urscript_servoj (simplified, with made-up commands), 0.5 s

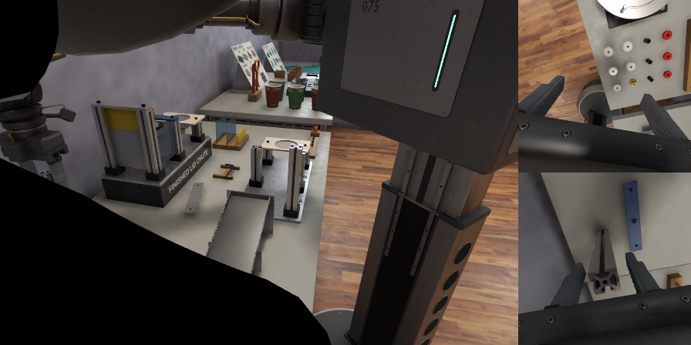R joints 96 19 -132 41 -66 34 70, 676 -374 971, -1 0 -100, -73 69 1, 58. L joints 113 28 -127 79 -69 25 -23, 609 315 1067, 0 0 -100, 30 -95 0, 110. Torso joints 804. Base. Camera 572 327 1301, -45 -76 -47, -86 51 1
right: servoj([1.6773, 0.3355, -2.3059, 0.7173, -1.1511, 0.5878, 1.2240])
right: rq_move(120)
left: servoj([1.9796, 0.4846, -2.2204, 1.3766, -1.1989, 0.4406, -0.4069])
left: rq_move(0)
set_torso([0.804])
set_base([0.000, 0.000, 0.0000])

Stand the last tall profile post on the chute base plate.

right: servoj([1.6763, 0.3364, -2.3038, 0.7179, -1.1497, 0.5853, 1.2250])
right: rq_move(225)
set_base([0.000, 0.000, -0.0003])
